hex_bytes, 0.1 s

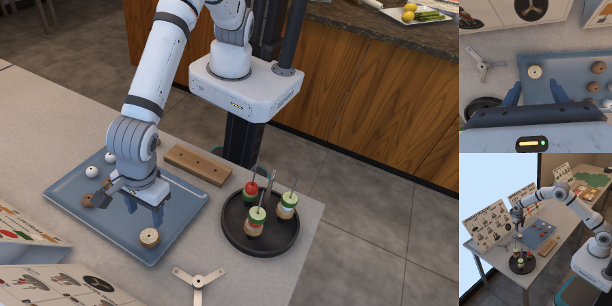R -126 596 400, 1 100 0, -88 0 48, 59. Base. Camera 708, 7 70 71, 99 -10 0

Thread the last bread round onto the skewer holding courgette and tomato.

8047FB8D780080080076F800800800
